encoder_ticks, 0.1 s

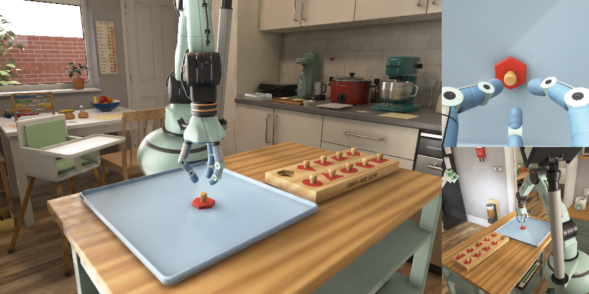R joints 28 27 99 5 47 -96, 438 -231 958, 0 1 -100, 42 91 1, 33, tips 0 -25 146, 21 12 147, -22 12 146. Torso joints 280. Base. Camera 1022 -637 1224, -76 59 -26, 61 79 0
2361,2353,3179,2109,2587,952,33,0,-25,146,21,12,147,-22,12,146,280,0,0,2048

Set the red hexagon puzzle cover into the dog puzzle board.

2367,2369,3184,2107,2565,946,33,0,-25,146,21,13,147,-22,13,147,280,0,0,2048
